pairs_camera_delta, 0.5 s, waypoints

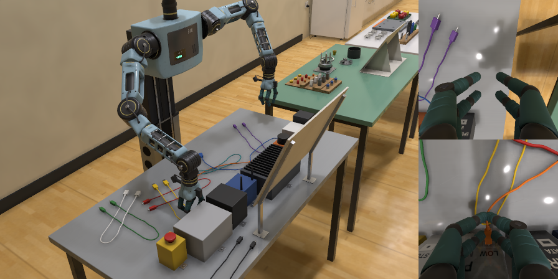R -68 268 1578, 2 86 51, 64 -40 66, 0, tips 19 -7 130, 19 2 130, -19 11 130, -19 -11 130. L 310 -198 2208, 5 87 49, 60 -42 68, 24, tips 19 20 131, 19 -20 131, -19 -21 131, -19 21 131. Base. Camera 1051, -6 -87 -49

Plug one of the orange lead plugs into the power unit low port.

R: position x=+2 y=+0 z=-1 rotation rx=-0.2 ry=+0.2 rz=-0.3 thumb thumb_x=+0 thumb_y=+28 thumb_z=-19 index index_x=+0 index_y=-38 index_z=-36 middle middle_x=+0 middle_y=-39 middle_z=-30 ring ring_x=+0 ring_y=+40 ring_z=-32 | L: position x=+1 y=+1 z=+0 grip=+1 thumb thumb_x=+0 thumb_y=+1 thumb_z=+0 index index_x=+0 index_y=+0 index_z=+0 middle middle_x=+0 middle_y=-1 middle_z=+0 ring ring_x=+0 ring_y=+0 ring_z=+0 | base forward=+0 left=+0 turn_left=+0.0
